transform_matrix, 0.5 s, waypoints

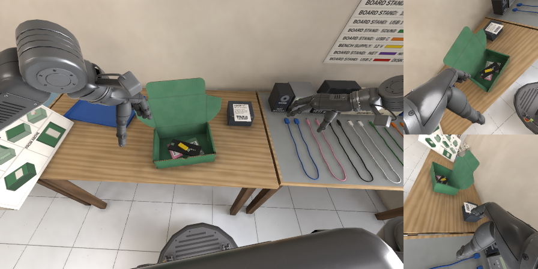R 402 -442 981, 13 15 -98, 63 75 20, 96, tips 15 -12 123, 21 104 125, 4 106 126, -12 107 122, -28 104 103. L 373 113 1086, -19 9 -98, -89 41 21, 96, tips 15 11 123, 21 -105 124, 4 -106 125, -12 -107 122, -28 -104 103. Base. Head -9 51. Camera 74 -14 1413, 60 -10 -79, -16 -99 0
right matrix: -0.762 0.634 0.131 0.402 0.647 0.747 0.154 -0.442 -0.001 0.202 -0.979 0.981; gripper: 0.096; thumb: 0.015 -0.012 0.123; index: 0.021 0.104 0.125; middle: 0.004 0.106 0.126; ring: -0.012 0.107 0.122; little: -0.028 0.104 0.103
left matrix: -0.424 -0.886 -0.187 0.373 -0.906 0.415 0.085 0.113 0.002 0.205 -0.979 1.086; gripper: 0.096; thumb: 0.015 0.011 0.123; index: 0.021 -0.105 0.124; middle: 0.004 -0.106 0.125; ring: -0.012 -0.107 0.122; little: -0.028 -0.104 0.103
base: 0.000 0.000 0.000
head: -0.160 0.898

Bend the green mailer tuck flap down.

right matrix: -0.557 0.820 0.130 0.445 0.819 0.569 -0.078 -0.331 -0.138 0.063 -0.988 1.026; gripper: 0.063; thumb: 0.015 0.012 0.124; index: 0.021 0.088 0.125; middle: 0.004 0.085 0.126; ring: -0.012 0.086 0.122; little: -0.028 0.084 0.109
left matrix: -0.596 -0.791 -0.134 0.481 -0.793 0.607 -0.053 0.175 0.124 0.075 -0.990 1.069; gripper: 0.056; thumb: 0.015 -0.016 0.124; index: 0.021 -0.084 0.126; middle: 0.004 -0.084 0.125; ring: -0.013 -0.085 0.122; little: -0.028 -0.083 0.109
head: -0.158 0.898
